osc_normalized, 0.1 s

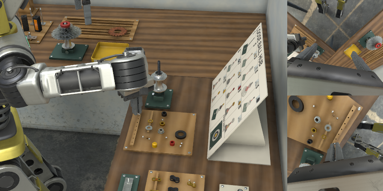R 409 -116 56, 0 0 -100, -98 -19 0, 5. L 319 121 324, 0 0 -100, 0 100 0, 110. Base. Camera 1 -1300 1046, 28 75 -60, 93 -36 -3

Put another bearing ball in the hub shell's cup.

[0.075, 0.111, 0.069, -0.003, -0.001, 0.021, 0.89, 0.000, 0.000, 0.000, 0.000, 0.000, 0.000, -1.00, 0.000, 0.000, 0.000]
